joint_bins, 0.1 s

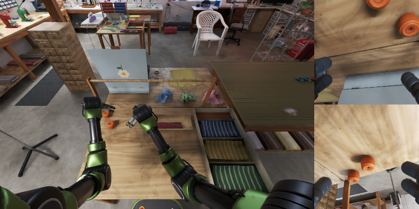R joints -37 20 99 -19 -74 -114, 578 156 227, 18 50 -85, -94 34 0, 85, tips 0 -52 145, 12 50 147, -12 50 147. L joints 13 18 102 -17 -74 -116, 675 350 225, 49 -20 -85, 38 92 0, 84, tips 0 51 146, 12 -50 147, -12 -50 147. Torso joints 677. Base. Head 0 48. Camera 114 4 881, 67 0 -74, 0 -100 0

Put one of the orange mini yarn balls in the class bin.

128 128 128 128 128 128 171 128 128 128 128 128 128 128 128 128 128 128 128 128 128 128 171 128 128 128 128 128 128 128 128 128 128 134 143 128 128 128
